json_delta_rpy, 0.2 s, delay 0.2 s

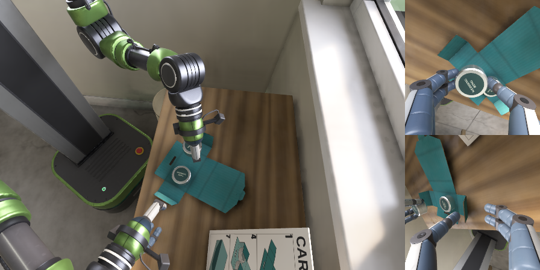R 603 -78 811, -9 51 -85, 14 -84 -52, 44, tips 0 -31 145, 12 30 146, -12 30 146. L 558 128 819, -1 0 -100, 75 -66 -1, 47, tips 0 32 145, 12 -32 146, -12 -33 146. Base. Camera 734 -75 1380, -27 39 -88, 82 58 0

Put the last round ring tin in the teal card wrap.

{"left": {"position": {"x": 0.2, "y": -0.5, "z": -1.0}, "grip": 0.25}}
